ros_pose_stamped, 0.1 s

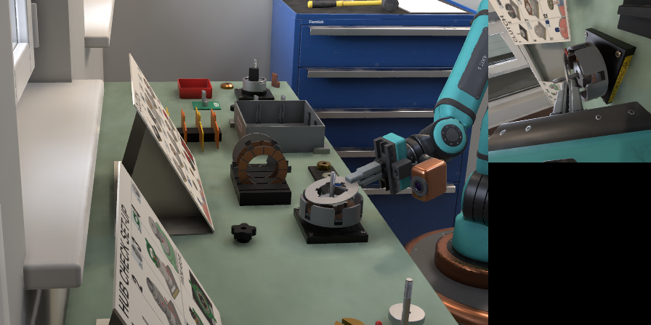R 451 497 94, 81 53 -24, -20 -13 -97, 2. Base. Camera 532 2014 676, 8 -94 -34, -99 -10 3
pose: {position: {x: 0.4511, y: 0.4968, z: 0.0942}, orientation: {x: -0.693, y: 0.375, z: -0.293, w: 0.541}}
gripper: {position: 0.0021}
base: {forward: 0.0000, left: 0.0000, turn_left: 0.000}

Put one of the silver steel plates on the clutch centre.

pose: {position: {x: 0.4517, y: 0.4974, z: 0.0836}, orientation: {x: -0.693, y: 0.377, z: -0.294, w: 0.540}}
gripper: {position: 0.0000}
base: {forward: 0.0000, left: -0.0002, turn_left: 0.000}
